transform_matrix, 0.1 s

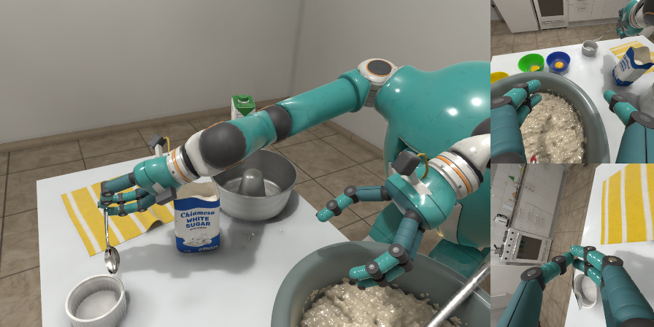R 814 -161 161, 73 -41 -54, -66 -25 -71, 0, tips 0 -6 145, 12 6 146, -12 7 146. L 550 125 213, 75 -24 -62, -30 -95 0, 95, tips 0 57 145, 12 -55 147, -12 -55 147. Camera 837 320 531, -44 -72 -54, -87 49 6
right matrix: -0.161 -0.660 0.734 0.814 -0.876 -0.247 -0.414 -0.161 0.454 -0.710 -0.539 0.161; gripper: 0.000; thumb: 0.000 -0.006 0.145; index: 0.012 0.006 0.146; middle: -0.012 0.007 0.146
left matrix: 0.587 -0.301 0.752 0.550 -0.185 -0.954 -0.237 0.125 0.788 0.000 -0.616 0.213; gripper: 0.095; thumb: 0.000 0.057 0.145; index: 0.012 -0.055 0.147; middle: -0.012 -0.055 0.147

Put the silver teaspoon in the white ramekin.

right matrix: -0.161 -0.660 0.734 0.819 -0.876 -0.246 -0.414 -0.160 0.454 -0.710 -0.539 0.156; thumb: 0.000 0.016 0.133; index: 0.012 -0.013 0.136; middle: -0.012 -0.013 0.135
left matrix: 0.587 -0.301 0.751 0.550 -0.185 -0.954 -0.237 0.125 0.788 0.000 -0.616 0.212; thumb: 0.000 0.058 0.145; index: 0.012 -0.056 0.147; middle: -0.012 -0.056 0.147
